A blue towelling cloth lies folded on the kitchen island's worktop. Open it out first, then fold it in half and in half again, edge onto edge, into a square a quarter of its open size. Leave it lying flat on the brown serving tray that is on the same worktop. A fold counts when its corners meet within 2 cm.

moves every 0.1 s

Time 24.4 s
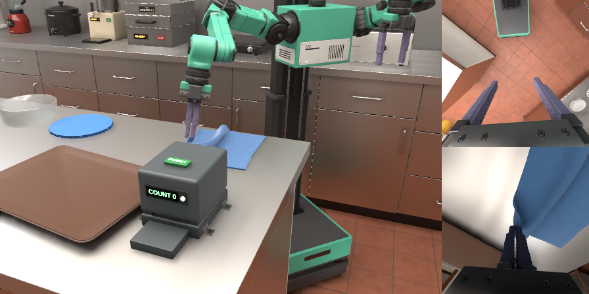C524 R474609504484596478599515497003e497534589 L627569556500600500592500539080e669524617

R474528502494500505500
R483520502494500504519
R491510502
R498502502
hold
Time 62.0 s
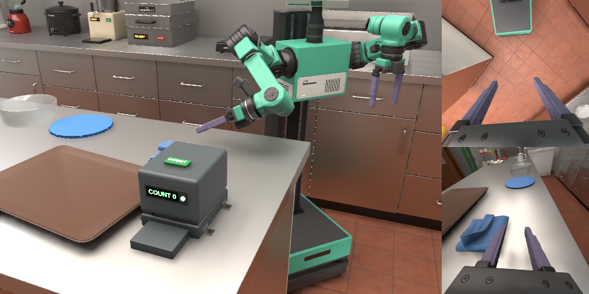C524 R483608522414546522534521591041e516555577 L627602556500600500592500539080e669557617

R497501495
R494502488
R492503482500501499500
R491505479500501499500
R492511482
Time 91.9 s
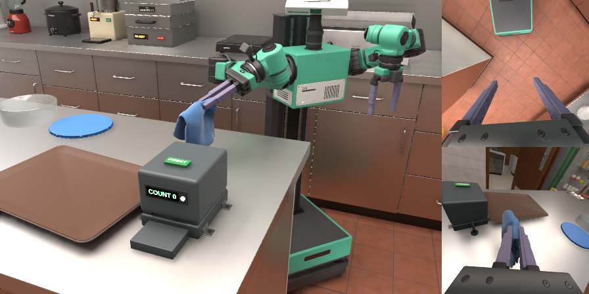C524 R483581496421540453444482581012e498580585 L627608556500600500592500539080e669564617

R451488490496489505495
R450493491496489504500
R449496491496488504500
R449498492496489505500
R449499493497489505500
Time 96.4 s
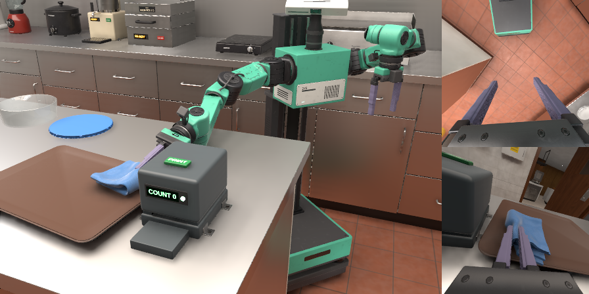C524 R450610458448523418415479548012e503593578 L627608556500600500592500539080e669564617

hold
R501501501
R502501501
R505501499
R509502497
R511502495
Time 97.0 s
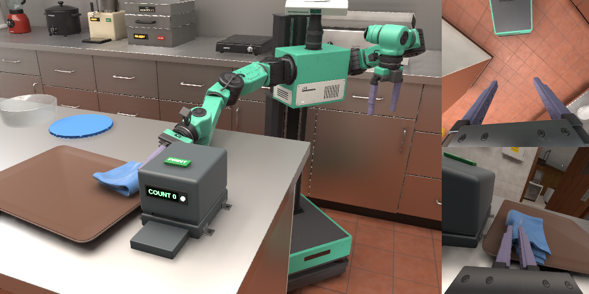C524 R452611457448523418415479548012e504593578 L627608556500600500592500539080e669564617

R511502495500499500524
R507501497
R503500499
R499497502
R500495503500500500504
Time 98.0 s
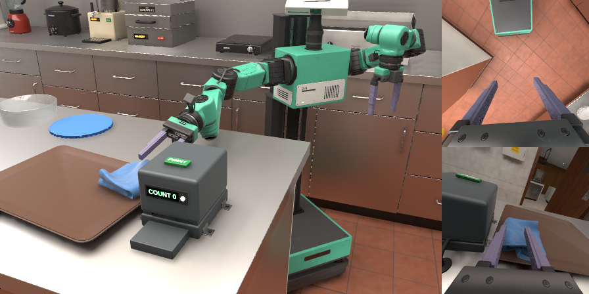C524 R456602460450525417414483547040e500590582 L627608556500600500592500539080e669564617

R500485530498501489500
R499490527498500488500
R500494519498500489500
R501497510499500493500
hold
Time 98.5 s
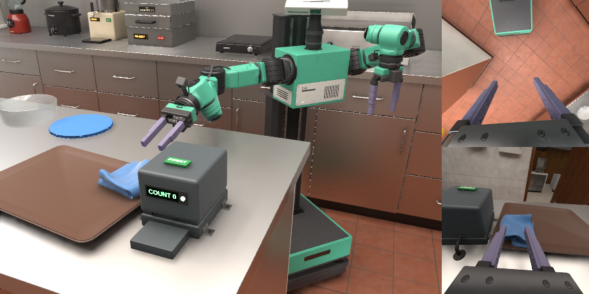C524 R456598470455531417412500548040e491591593 L627608556500600500592500539080e669564617

hold
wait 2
R500498502
R498500500499501500526
R495504497498501501500
R493509494498501501500
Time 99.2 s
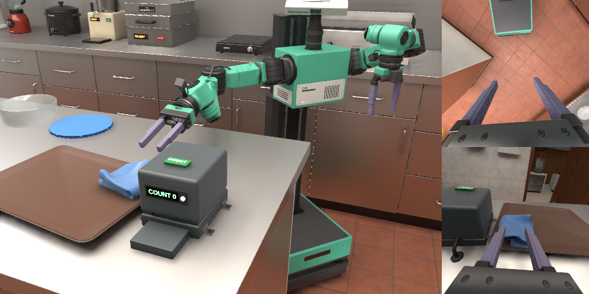C524 R454599469454530417413500549057e491590593 L627608556500600500592500539080e669564617

R490514492497501501500
R491516492497501501500
R495518495498501501500
R498517498499501501500
R499512500
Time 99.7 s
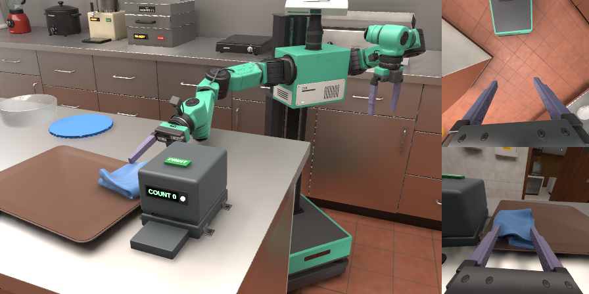C524 R450609465451526417414500551066e494592588 L627608556500600500592500539080e669564617

R498507500
R494503499499500500500
R490501497499501501500
R489501497
R490500498500501500500
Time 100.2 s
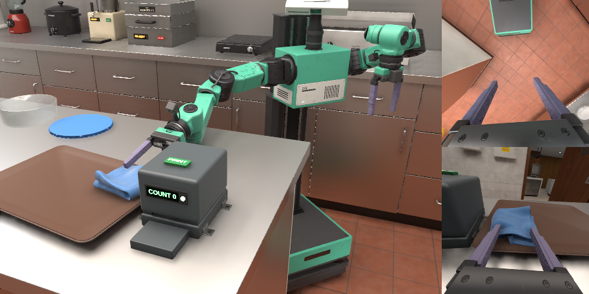C524 R447611464450524417414500551066e497593584 L627608556500600500592500539080e669564617

R490500498
R492497499500501501500
R497493501
R500487504
R502480508
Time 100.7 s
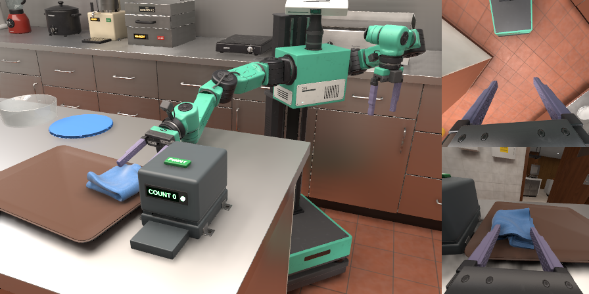C524 R443609463449524417415500552066e499592583 L627609556500600500592500539080e669564617

R503479514500500499500
R504482523501500499500
R503487529502500499500
R503491529503500498500
R503494525503500498500
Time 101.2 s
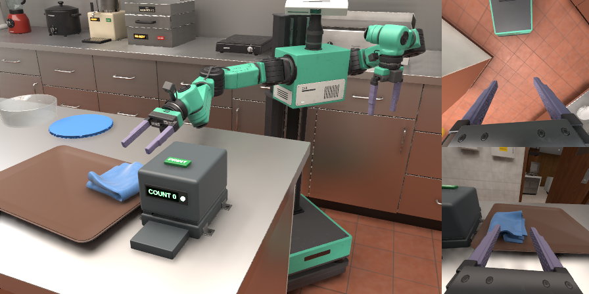C524 R445601475450528418415500552066e489592596 L627608556500600500592500539080e669564617

R503496519503500499500
R502497513502500499500
hold
hold
hold
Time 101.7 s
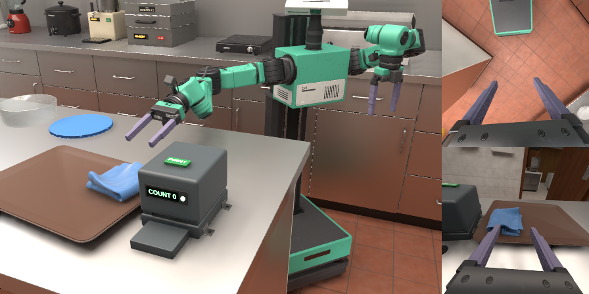C524 R446600480451531419415500552066e487593601 L627608556500600500592500539080e669564617

hold
hold
R500498502
R499498502
hold
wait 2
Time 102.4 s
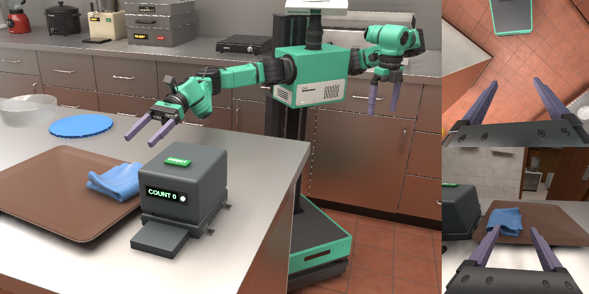C524 R445600480451531419415500552066e487593601 L627608556500600500592500539080e669564617

R503499494498503499492
R505499487496507498500
R506501480494510497500
R506503475493511496492
R505506475494511496500
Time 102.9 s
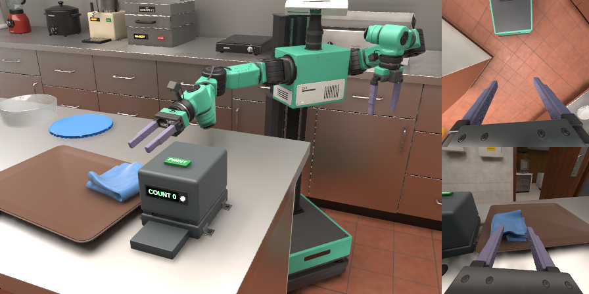C524 R447601473443528423421507561050e493590590 L627608556500600500592500539080e669564617

R503509479494510497500
R501508485495507498500
R500506491
R500502497499501500500
hold
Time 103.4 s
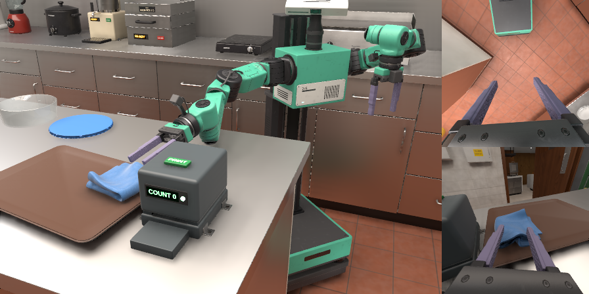C524 R448605463434524429430515570050e503591578 L627608556500600500592500539080e669564617

hold
hold
hold
R501504502
R501508502
R500510502500501500500e503500497
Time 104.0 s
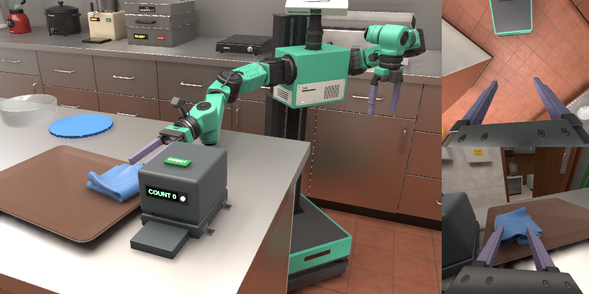C524 R448607463434524429430515570050e503592578 L627608556500600500592500539080e669564617

R500511502
R501508502
R501507502500500499500
R501504502
hold
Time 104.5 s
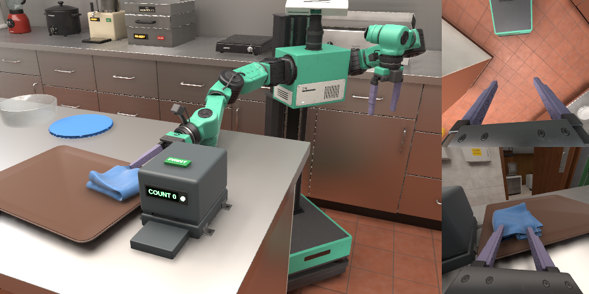C524 R448611463434524429431516570050e504592578 L628608556500600500592500539080e669564617

hold
hold
R499503501501497500504
R498504501501495500509
R497503501501495500500
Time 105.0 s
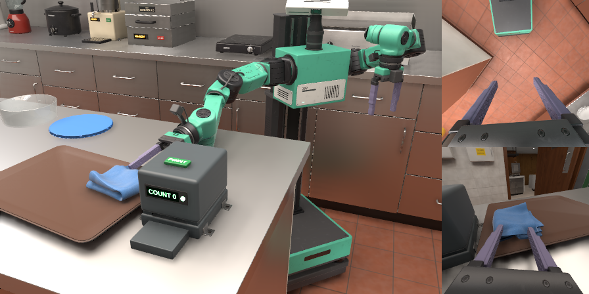C524 R447612463437524426427515567057e503592579 L628608556500600500592500539080e668564617

R496503502502495500509
R496503502502495500500
R496503501501495500500
hold
hold
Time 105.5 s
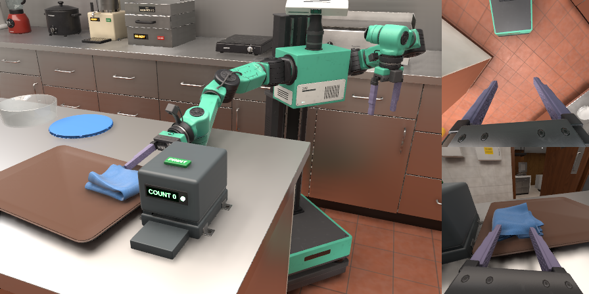C524 R446612463442524423423513562062e500592581 L628608556500600500592500539080e668564617

hold
hold
R499495502501500499504
R499487504
R498480511502498500500
R499477520503496502500
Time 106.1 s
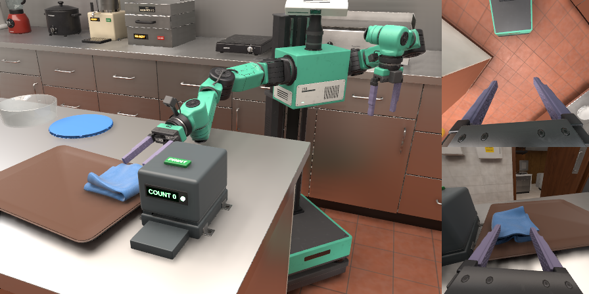C524 R445606466443526422422511561066e497590584 L627609556500600500592500539080e668564617

R499480529505494503500
R499486531506493503500
R499491526506493503500
R499494519505493503500
R500496511503496502500
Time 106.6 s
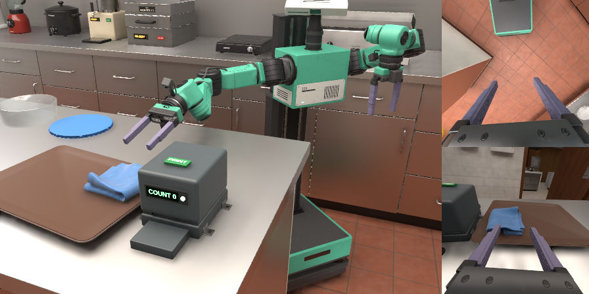C524 R445601479451531418414501552066e488594600 L627608556500600500592500539080e669564617

hold
hold
hold
R501502500493504490492
R501505498486508479500
R501506497481511471500
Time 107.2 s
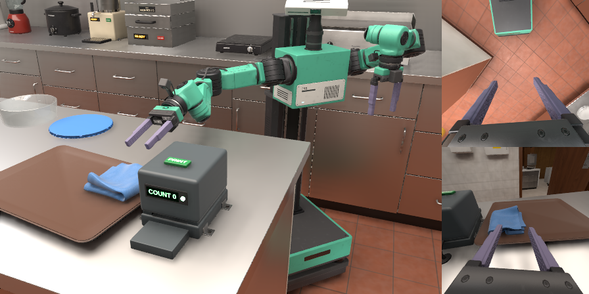C524 R445602479451531418417514554058e488594600 L627608556500600500592500539080e669564617

R501507497478513466492
R501507496475514463500
R501507496473514462492
R500506496474514462500
R500506495476513463492
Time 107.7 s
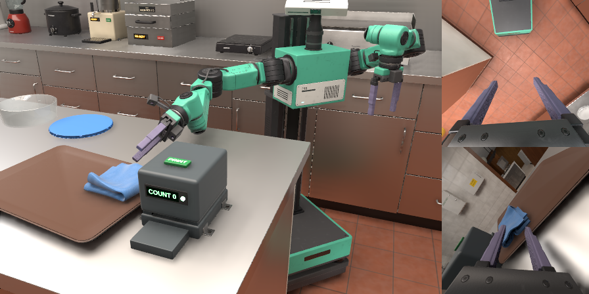C524 R445607476450526418471585544042e489594598 L627608556500600500592500539080e669564617

R499505494479512468500
R499504494482510474492
R499504494489506484500
R498502496496502493492
R499500499499501498500
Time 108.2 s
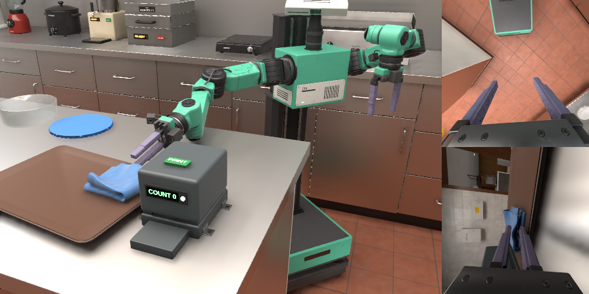C524 R444610472448525418513597521018e491592593 L627608556500600500592500539080e669564617

hold
hold
hold
R499499497
R497499493
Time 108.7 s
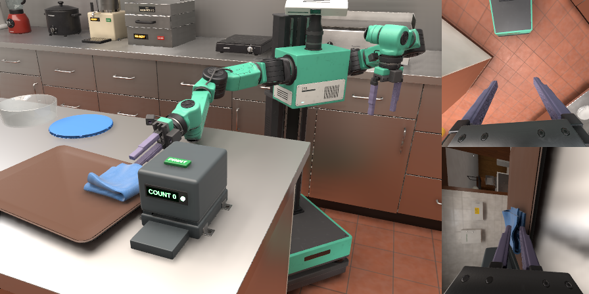C524 R443610470447525419513597521018e492592592 L627608556500600500592500539080e669564617

R497498492
R497498493
R498498497499500500500
hold
hold
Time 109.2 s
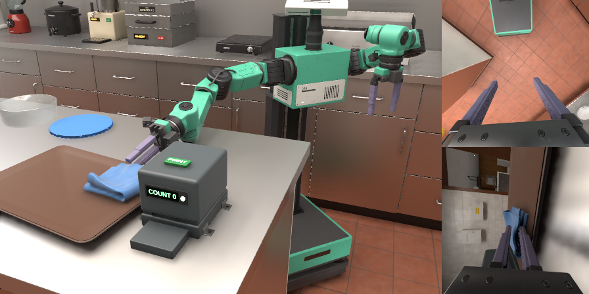C524 R442610467447524419513597520018e495591587 L627608556500600500592500539080e669564617

R501498502500500500492
hold
hold
R501498502500500500496
hold
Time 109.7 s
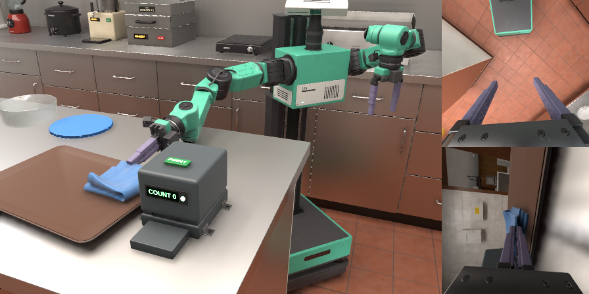C524 R442610467447524419513597521003e495591587 L627608556500600500592500539080e669564617

R500498502500500500497
hold
hold
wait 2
R501494502
R501491501499499500500
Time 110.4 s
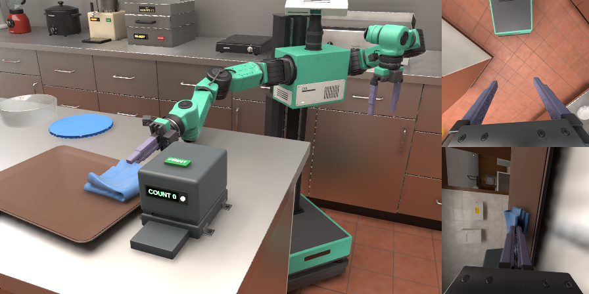C524 R442609467448524418513597521002e495591587 L627608556500600500592500539080e669564617

R498492499499497500500
R496494497499495500500
R496496497499493500500
R496497497499494500500
R498498499500496500500
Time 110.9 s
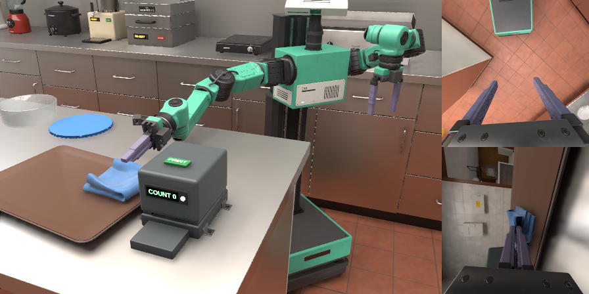C524 R439607465456524414511597521002e497592585 L627608556500600500592500539080e669564617

hold
R501497503
R501497503
hold
hold
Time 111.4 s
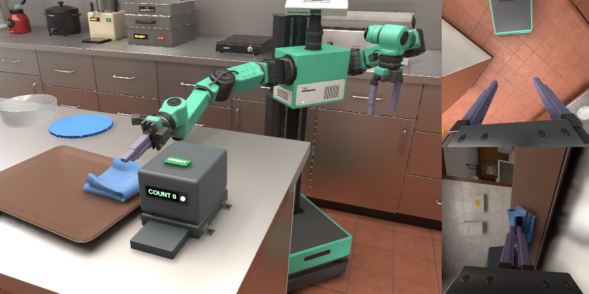C524 R439607465456524413511597521002e497591584 L627608556500600500592500539080e669564617

R501501502498500501500
R501503503
R500504505498499501500
R500503505
R499502505499499501500
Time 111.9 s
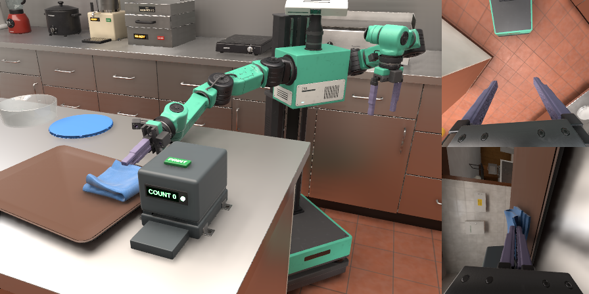C524 R439610466457521412510598519002e497596585 L627608556500600500592500539080e669564617

R500499503
hold
hold
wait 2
R502497501
hold
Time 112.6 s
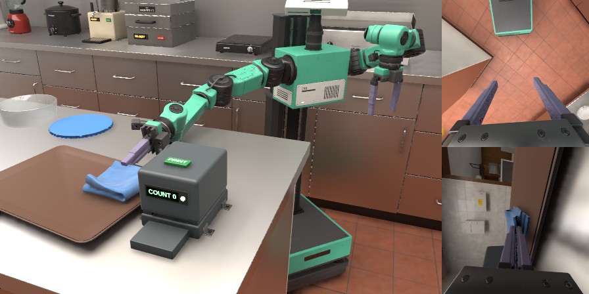C524 R439610466457520412509598518002e497597585 L627608556500600500592500539080e669564617

R502497502
hold
hold
hold
R501498502500500500510
R501497502500500500507
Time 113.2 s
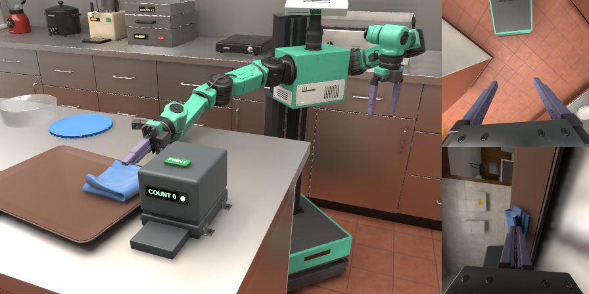C524 R439610466457521412509598518002e496596586 L627608556500600500592500539080e669564617

hold
hold
hold
hold
R503495503
R505495507500501500500
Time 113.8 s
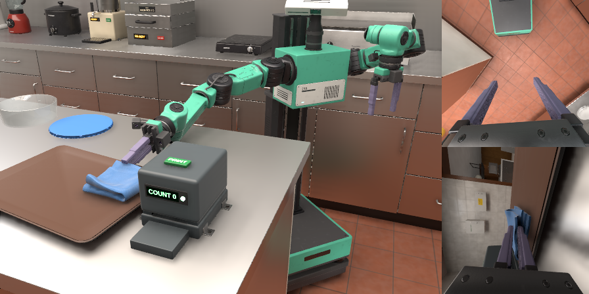C524 R440609466457520412509598518009e496595586 L627608556500600500592500539080e669564617

R505498512501502499500
R506500514
R507498512502500501500
R505495510504499505500
R504494508508497512500
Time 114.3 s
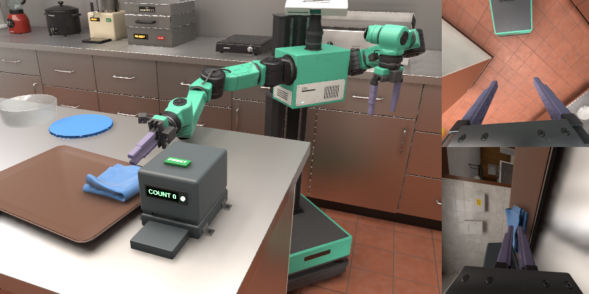C524 R442608472455523413507597522009e490593595 L627608556500600500592500539080e669564617

R504493508513494521500
R504492508517492528500
R503492508520491533500
R503491508522490537540
R503491508523489538540
